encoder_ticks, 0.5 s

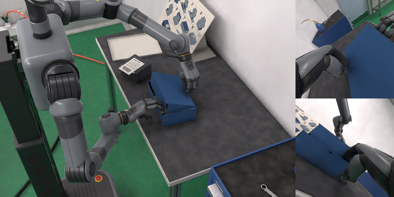R joints -6 33 -60 97 -95 -62 120, 437 -64 62, 82 0 -57, 57 0 82, 62, tips 17 8 124, 27 85 125, 6 86 125, -16 86 121. L joints 73 34 -81 72 110 -44 -40, 616 -18 100, -5 -1 -100, -17 99 -1, 6, tips 17 -36 123, 24 -58 124, 6 -58 125, -13 -40 67. Torso joints 764. Base. Camera 51 -1138 1271, 22 67 -70, 94 -33 -2
1985,2424,1370,3148,971,1342,3409,62,17,8,124,27,85,125,6,86,125,-16,86,121,2880,2433,1122,2869,3302,1542,1590,6,17,-36,123,24,-58,124,6,-58,125,-13,-40,67,764,0,0,2048

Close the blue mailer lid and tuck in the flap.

1946,2464,1383,3271,1045,1394,3304,52,17,13,124,27,80,124,6,80,124,-16,81,121,2876,2428,1120,2865,3302,1543,1588,8,17,-35,123,24,-62,125,6,-58,125,-13,-40,67,764,0,0,2048
